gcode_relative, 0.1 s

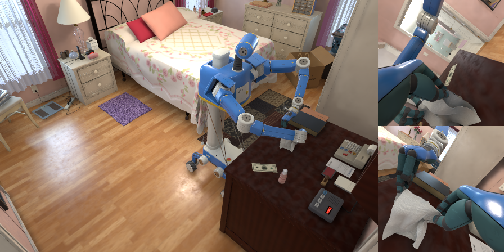R 629 -47 942, -19 24 -95, 2 97 24, 1, tips 16 40 123, 21 56 125, 5 55 124. L 516 -28 938, 22 -41 -88, 3 91 -41, 0, tips 13 -40 125, 17 -52 126, 6 -45 62. Base. Camera 1011 -1387 2121, -55 51 -66, 69 72 -2

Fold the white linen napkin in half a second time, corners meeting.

T1 G91 G1 X0.3 Y4.9 Z-3.9 A0.0 B0.0 C0.0 S0.0
T2 G91 G1 X-0.3 Y4.2 Z-3.4 A-1.0 B0.5 C-0.1 S0.0
